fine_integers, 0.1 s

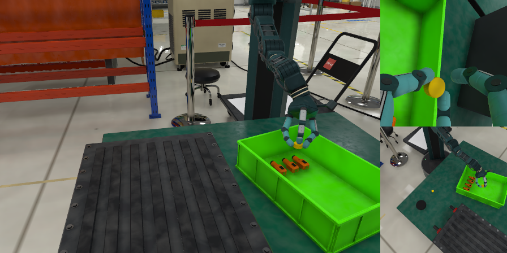R 702 421 704, 72 21 -67, 56 -74 37, 28, tips 0 -23 152, 17 10 152, -21 12 153. Camera 1565 612 1184, -73 -51 -46, -57 82 -1
70202,42051,70372,25560,10980,12386,2803,0,-2307,15229,1745,1008,15170,-2054,1186,15284

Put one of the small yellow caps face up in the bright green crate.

70207,42056,67918,25558,10981,12387,2588,0,-2150,15135,1710,1045,15173,-1905,1015,15243
